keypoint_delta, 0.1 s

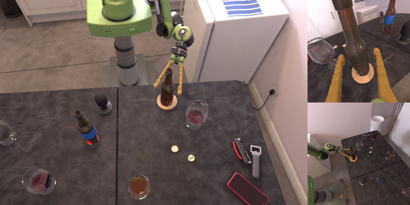R 65 858 582, -32 42 -85, -94 0 35, 96. Camera 962, 0 86 51, 100 0 0

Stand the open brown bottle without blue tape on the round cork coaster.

R505492515
